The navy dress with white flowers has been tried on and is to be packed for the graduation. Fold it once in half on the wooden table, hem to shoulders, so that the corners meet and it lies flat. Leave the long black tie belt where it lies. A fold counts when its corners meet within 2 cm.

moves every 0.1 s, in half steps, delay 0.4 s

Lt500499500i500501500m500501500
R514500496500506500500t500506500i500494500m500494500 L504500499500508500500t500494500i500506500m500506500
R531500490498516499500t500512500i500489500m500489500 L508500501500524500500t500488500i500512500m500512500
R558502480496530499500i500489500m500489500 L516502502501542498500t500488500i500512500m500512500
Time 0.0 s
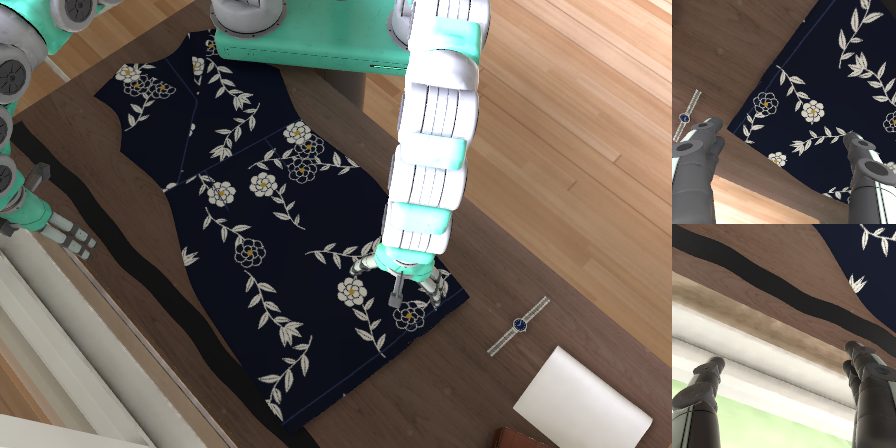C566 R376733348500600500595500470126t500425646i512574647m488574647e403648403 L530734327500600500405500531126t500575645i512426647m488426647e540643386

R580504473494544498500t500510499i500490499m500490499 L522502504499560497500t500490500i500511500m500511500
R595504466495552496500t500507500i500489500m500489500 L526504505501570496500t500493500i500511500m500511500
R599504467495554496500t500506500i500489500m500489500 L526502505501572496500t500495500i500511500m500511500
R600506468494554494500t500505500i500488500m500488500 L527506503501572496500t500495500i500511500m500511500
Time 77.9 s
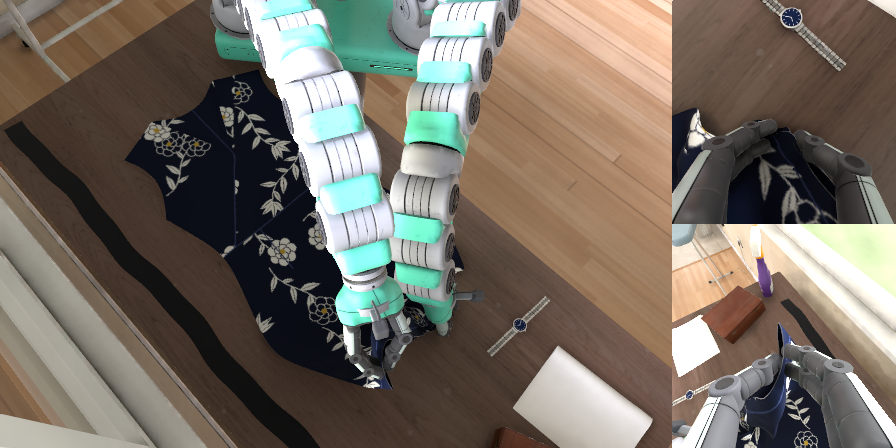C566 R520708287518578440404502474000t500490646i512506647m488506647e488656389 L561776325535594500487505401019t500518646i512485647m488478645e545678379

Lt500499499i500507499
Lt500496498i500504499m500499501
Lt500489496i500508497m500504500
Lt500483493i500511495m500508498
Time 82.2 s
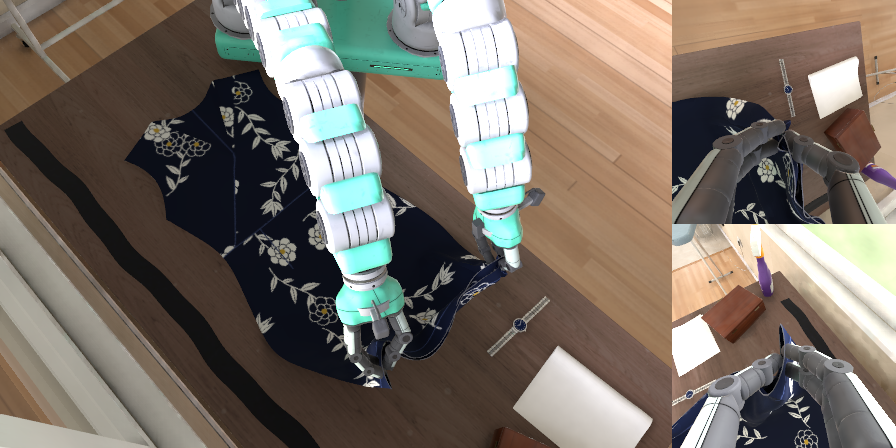C566 R520708287518578440404502474000t500490646i512506647m488506647e488656390 L574725334526593476538467413000t500506644i512493647m488488644e543635407

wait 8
R501490498499504497500 L502482501499498502500
R501480496496506494500 L504464499497498503500
R504466495493508491500 L508440501494496506500e512472521
R505458493491510488500 L511426500492494506500e514464526
R505450491492512487500 L515418501491492507500t500487493e520458526
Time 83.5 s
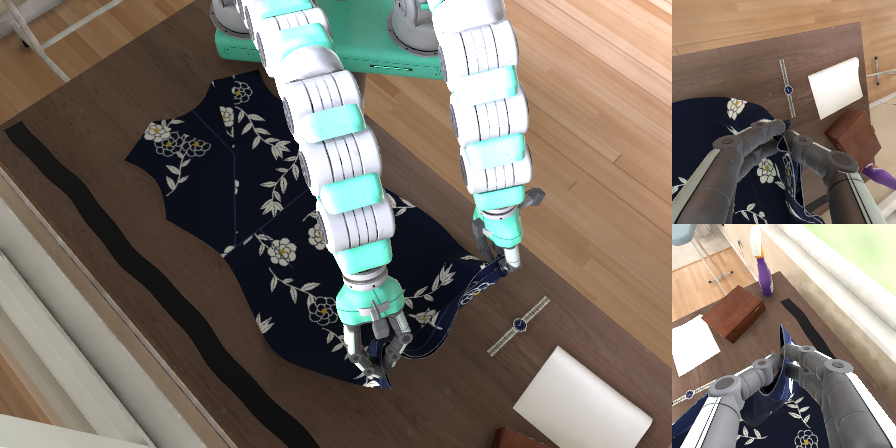C566 R520708287518578440404503474000t500490646i512506647m488506647e488656390 L574725334527593476538467413000t500506644i512493647m488488644e543635407

R503448491493514485500 L513418500491492507500
R503446491491514484500 L515418501491492507500
R503446491489512483500 L515418501491492507500
R505444491489512483500 L516418502491492507500
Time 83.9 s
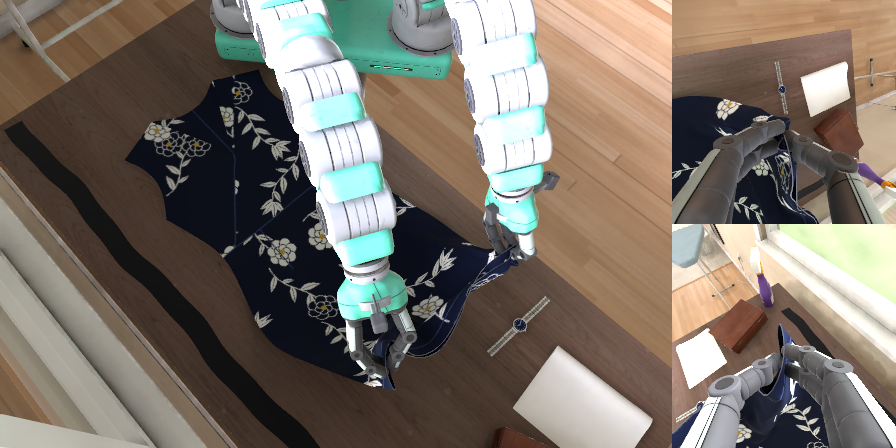C566 R520701286520574435402508480000t500490646i512506647m488506647e488653391 L576712334524593473542465416000t500506644i512493647m488488644e545629411

R506440489490514481500 L516418502490492509500
R506438489490514481500 L518418502490492509500
R506438489490514480500 L521418501490492509500
R507436487488512479500 L522422504490492509500
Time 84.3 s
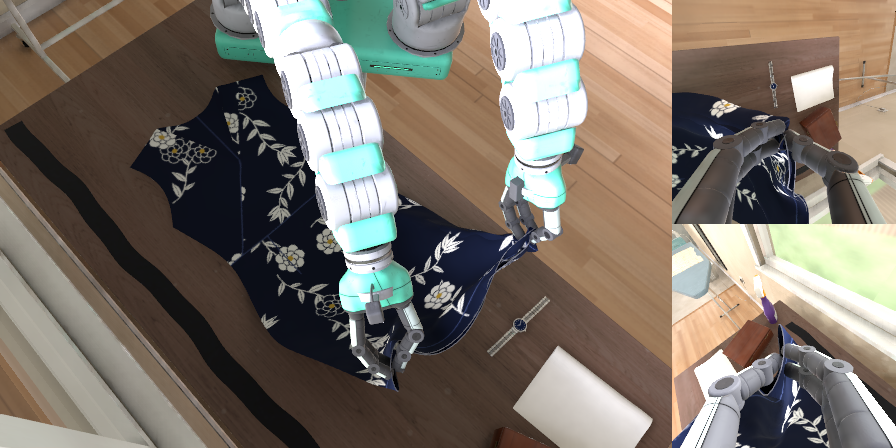C566 R521690284521567429402518488000t500490646i512506647m488506647e488650394 L579695334521593468548462421000t500506644i512493647m488488644e550620416

R508434488488512479500 L523422502490490511500
R508436488488512479500 L519428500490492511500
R508442490490510480500 L519438500490492509500
R503454491491508482500t500519490 L516452502493494508500
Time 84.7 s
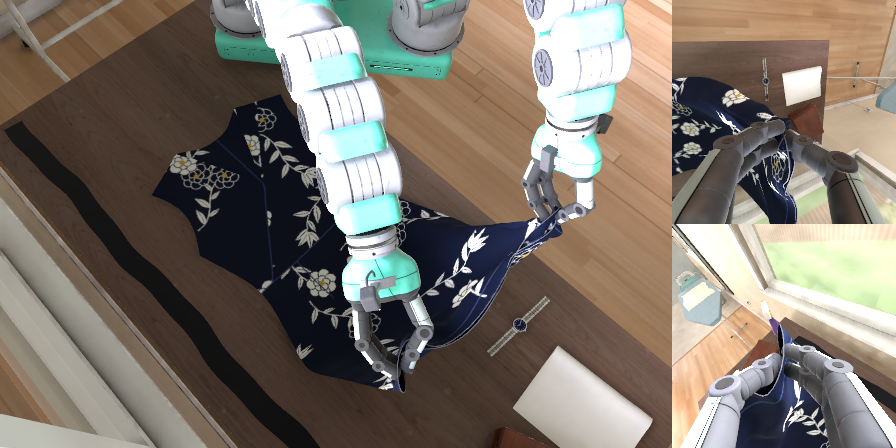C566 R523677282523559423405531496000t500490646i512506647m488506647e488647395 L582678335517592463555460427000t500506644i512493647m488488644e556613421

R503466492494506487500 L513464500494494506500
R501482496 L508480501
R501492498499502497500
R500498500
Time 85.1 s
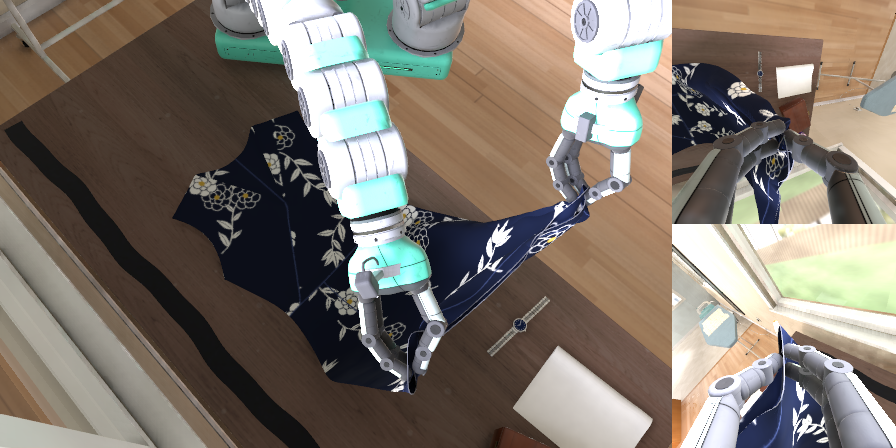C566 R524664279525550417410544500000t500490646i512506647m488506647e489646396 L586664335513590458562460433000t500506644i512493647m488488644e562607425

hold
hold
hold
hold
